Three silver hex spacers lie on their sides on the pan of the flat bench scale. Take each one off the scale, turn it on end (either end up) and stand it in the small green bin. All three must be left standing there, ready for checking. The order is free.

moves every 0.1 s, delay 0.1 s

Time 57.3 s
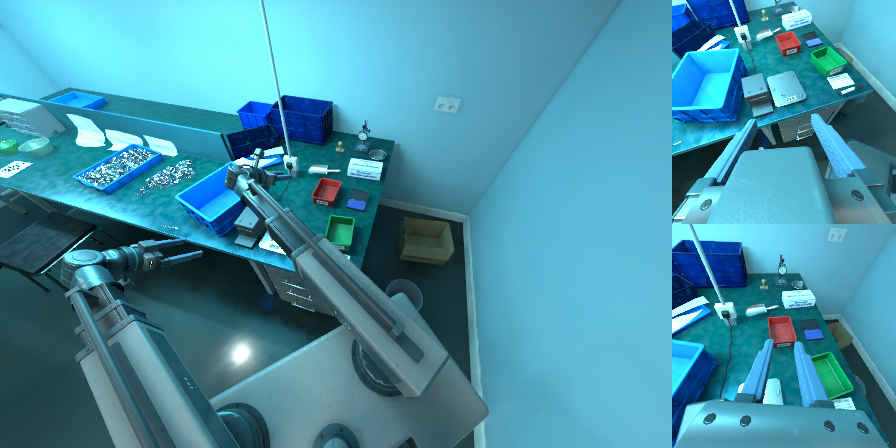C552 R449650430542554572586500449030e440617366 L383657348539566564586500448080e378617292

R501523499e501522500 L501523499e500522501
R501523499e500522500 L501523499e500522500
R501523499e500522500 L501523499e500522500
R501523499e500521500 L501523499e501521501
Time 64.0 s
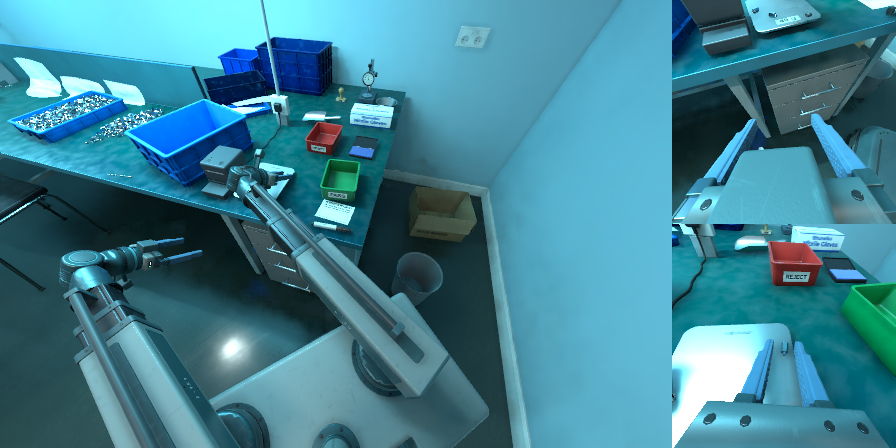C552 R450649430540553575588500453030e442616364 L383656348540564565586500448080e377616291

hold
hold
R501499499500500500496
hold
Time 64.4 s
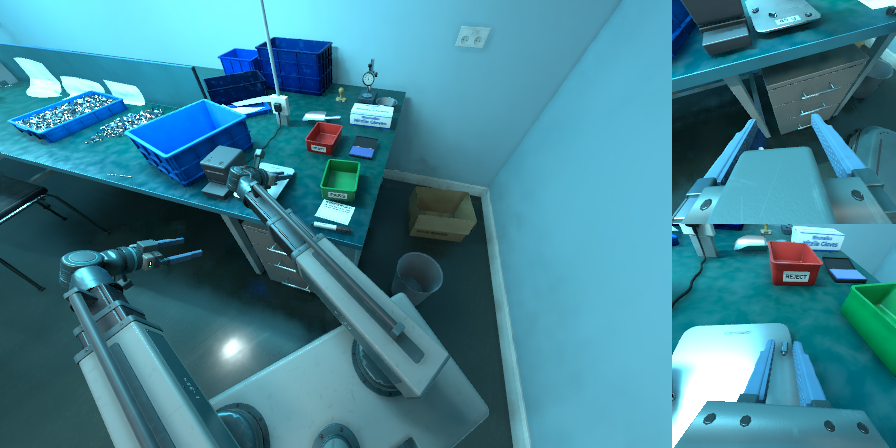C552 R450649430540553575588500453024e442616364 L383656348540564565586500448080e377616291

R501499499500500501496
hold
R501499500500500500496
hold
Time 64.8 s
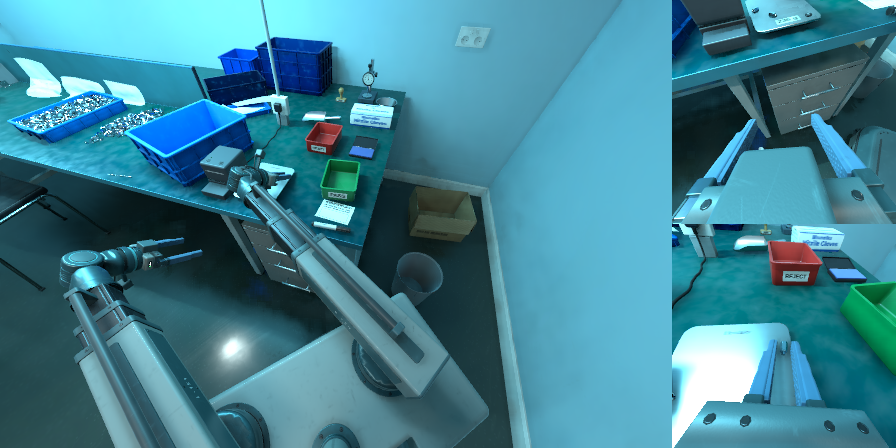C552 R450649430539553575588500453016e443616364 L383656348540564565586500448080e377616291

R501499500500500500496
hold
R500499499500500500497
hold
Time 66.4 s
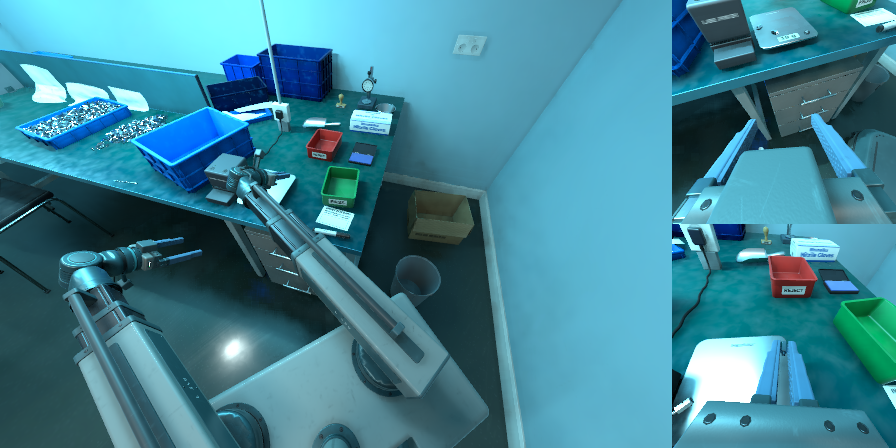C552 R450648430540552576588500453010e442615364 L383655348540563567586500448080e377615291

R501475499e500479500 L501474500e500479500
R501473500e500479500 L501473499e499479499
R501474500e500479500 L501474499e500479500
R500474499e500478499 L501474499e500478500
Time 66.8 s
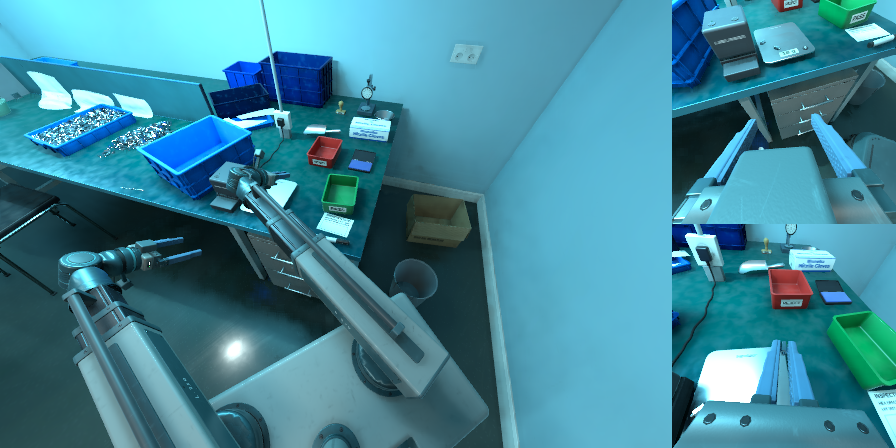C552 R450648430540552576588500453010e442615364 L383655348540563567586500448080e377615291

R501474499e500478499 L500474500e500478500
R501474499e500478500 L500474499e499478500
R501475499e500479500 L501475499e500479500
R501479499e500478501 L501478499e501478501
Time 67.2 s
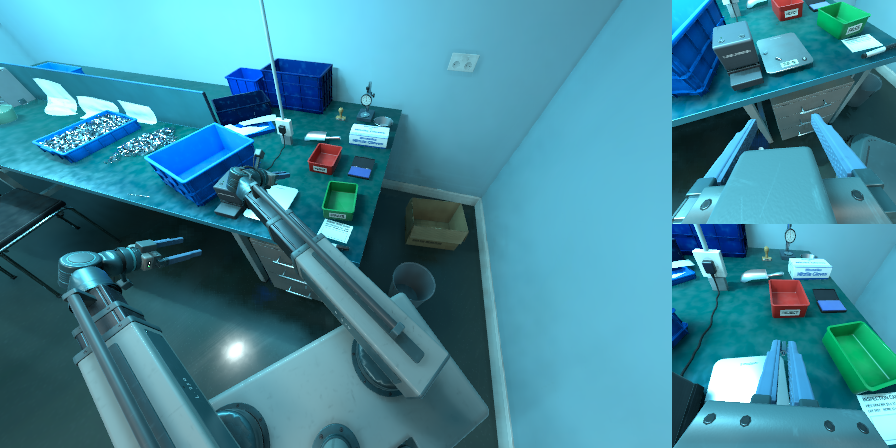C552 R450649430540552576588500453010e442615364 L383656348540563566586500448080e377615291

R501485500e501484502 L501485500e501484502
L501493500
R500498499
hold
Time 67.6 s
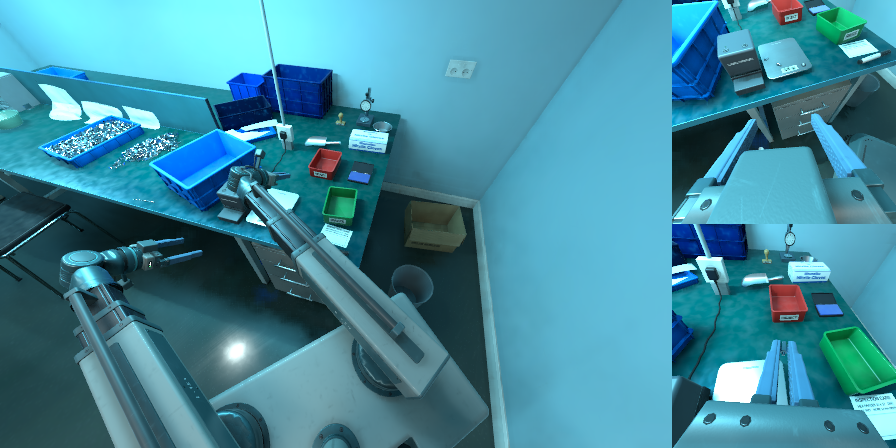C552 R450649430540553575588500453010e442616364 L383656348540564565586500448080e378616291

hold
hold
R503499499501501502500
R505500500501503504500
R508502501501504507500 L501498499
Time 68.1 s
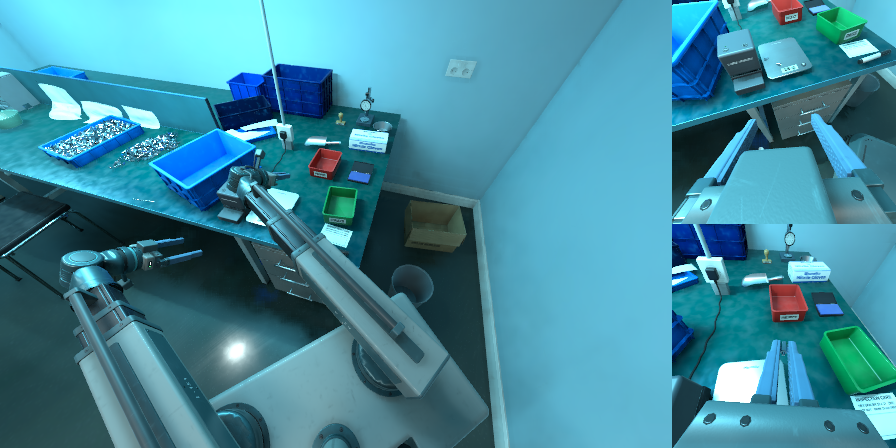C552 R451650430539553575588502452010e443616364 L383656348540564566586500448080e378616291

R510504502501506509500
R514505502502508511500
R516505502503509513500
R516506502503510514500
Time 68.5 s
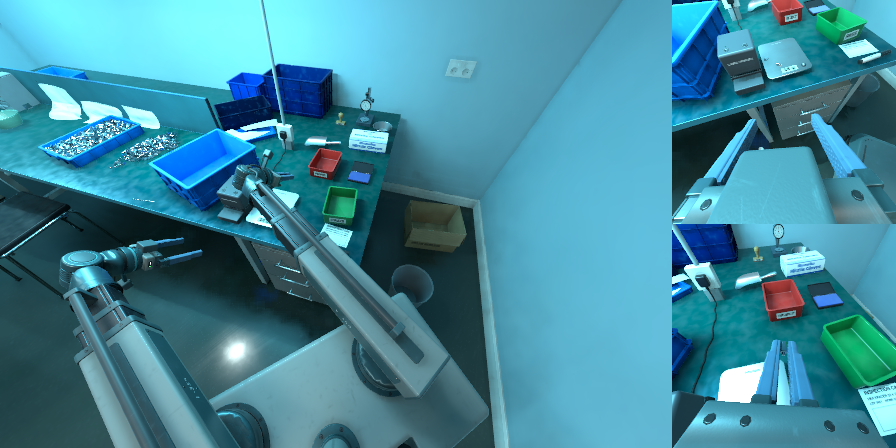C552 R455652431539557572581516444010e448616366 L383656348540564566586500448080e378616291

R516506502502511514500
R515506501502511514500
R515506500503511514500
R516505501503511514500
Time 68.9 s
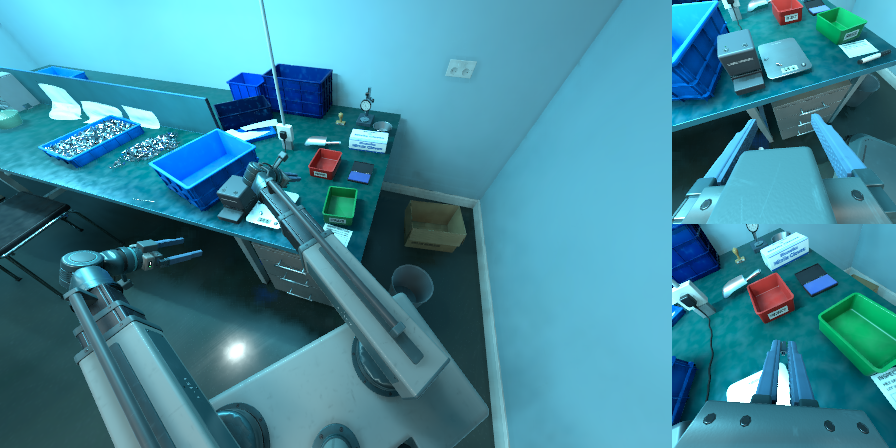C552 R462655432538563568566534433010e455616369 L383656348540564566586500448080e378616291

R516505501503511514500
R517505501503511513500
R516505501502511513500
R516505500503511513500
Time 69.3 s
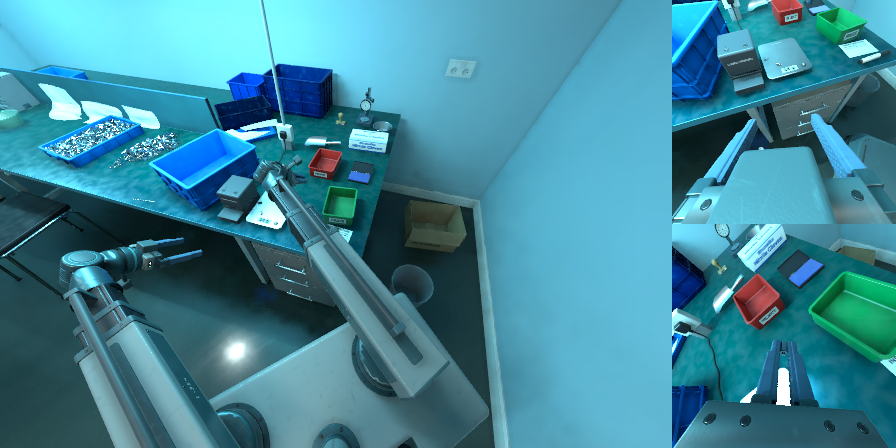C552 R469658433535567565545549425010e462616371 L383656348540564566586500448080e377616291

R515504500503512513500
R515504500503512513500
R515504501503512513500
R515503500503512513500
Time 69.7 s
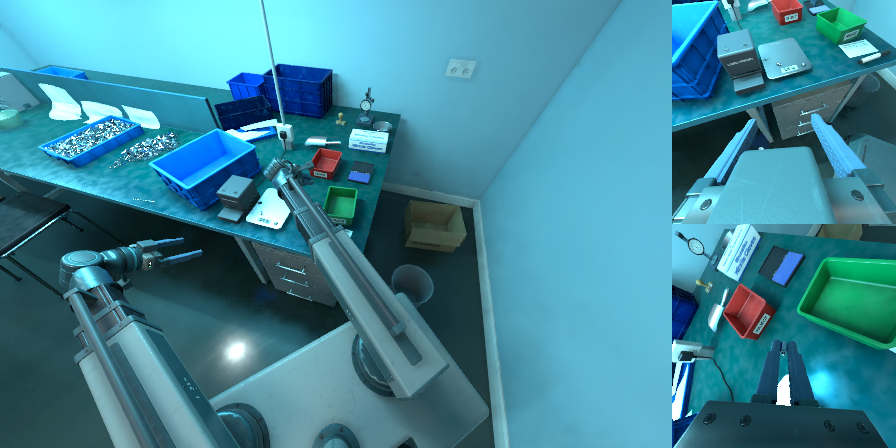C552 R475661433533571562520559422010e468616373 L383656348540564566586500448080e377616291

R514503499503512513500
R515503499503512513500
R516503500503512513500
R515503500502513513500
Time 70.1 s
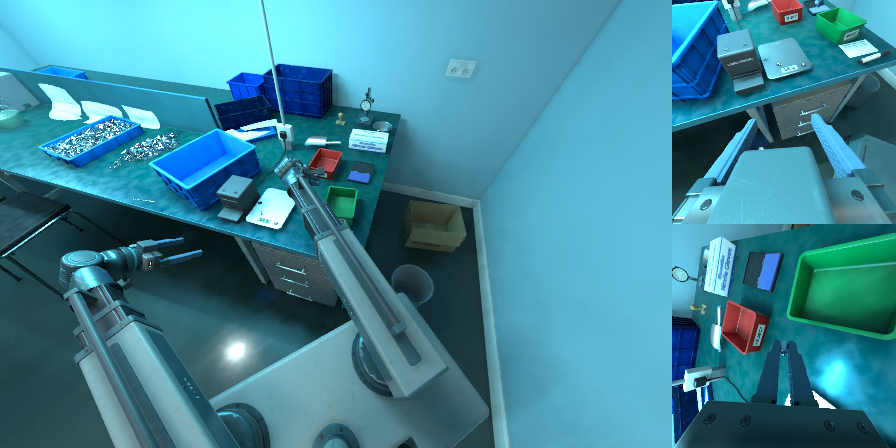C552 R482663433530575560493564423010e476616374 L383656348540564566586500448080e377616291

R514503499502513513500
R514503498502513513500
R514502498502513512500
R513502499503513512500
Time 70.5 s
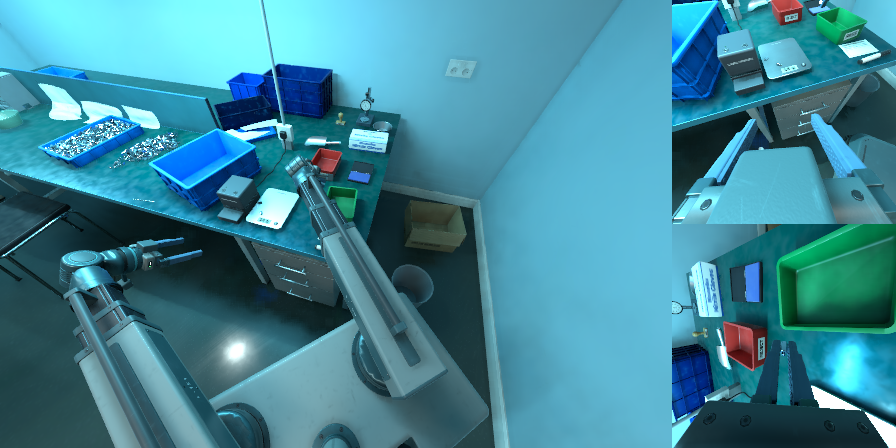C552 R488665433526578557466562430010e482616375 L383656348540564566586500448080e377616291

R512502499503513513500
R513502499503513512500
R512502499503514512500
R512502499503514512500
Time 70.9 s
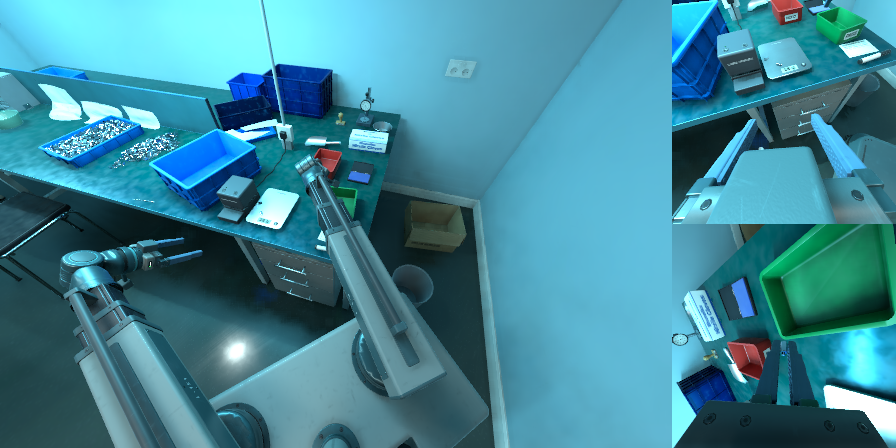C552 R493666433523580555441556442010e488616375 L383656348540564565586500448080e377616291

R512502499502514512500
R513502498502514512500
R513501498503514513500
R512501498503513512500
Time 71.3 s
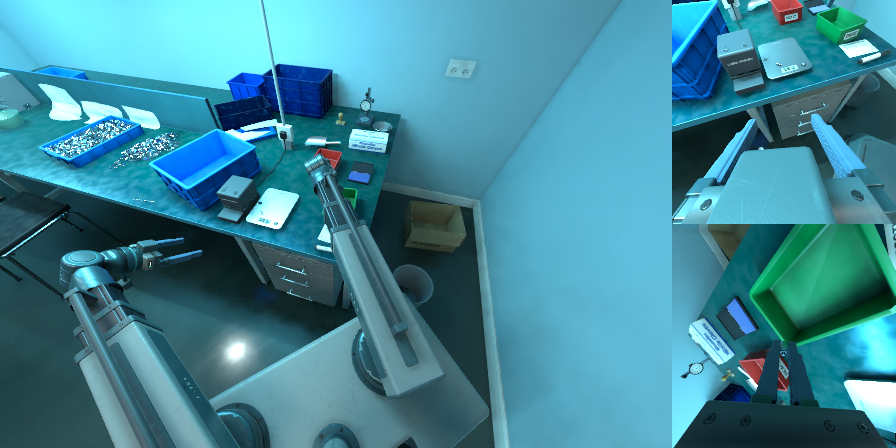C552 R498668433519583553421545459010e495616375 L383656348540564565586500448080e377616291

R512501498502513512500
R512501498502514512500
R512500497502515512500
R510500498502514512500
